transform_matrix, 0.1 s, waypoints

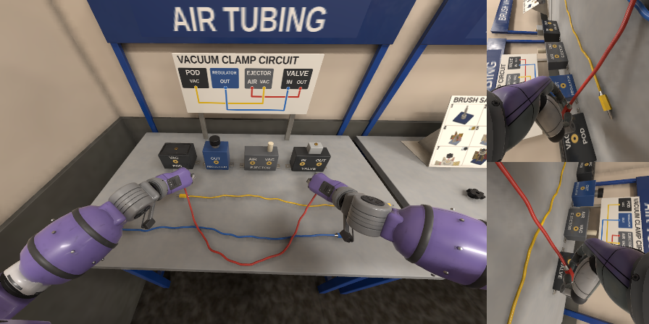R 487 -268 76, 64 -47 -61, 59 81 0, 1, tips 18 35 106, 18 58 108, 6 45 62, -11 43 55. L 506 245 75, 72 36 -59, -44 90 0, 2, tips 18 -35 106, 19 -57 108, 7 -45 63, -11 -43 56. Base. Head 2 45. Camera 130 3 542, 70 2 -71, 3 -100 0
right matrix: -0.490 0.592 0.640 0.487 0.356 0.806 -0.473 -0.268 -0.795 -0.004 -0.606 0.076; gripper: 0.001; thumb: 0.018 0.035 0.106; index: 0.018 0.058 0.108; middle: 0.006 0.045 0.062; ring: -0.011 0.043 0.055
left matrix: -0.528 -0.443 0.725 0.506 -0.262 0.896 0.358 0.245 -0.808 -0.001 -0.589 0.075; gripper: 0.002; thumb: 0.018 -0.035 0.106; index: 0.019 -0.057 0.108; middle: 0.007 -0.045 0.063; ring: -0.011 -0.043 0.056
base: 0.000 0.000 0.000
head: 0.031 0.789

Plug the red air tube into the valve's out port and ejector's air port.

right matrix: -0.534 0.386 0.752 0.516 0.226 0.922 -0.313 -0.277 -0.814 0.003 -0.580 0.077; gripper: 0.000; thumb: 0.020 0.056 0.092; index: 0.023 0.037 0.092
left matrix: -0.547 -0.261 0.795 0.522 -0.153 0.965 0.212 0.144 -0.823 -0.006 -0.568 0.074; gripper: 0.000; thumb: 0.020 -0.056 0.092; index: 0.023 -0.036 0.092
head: 0.036 0.780
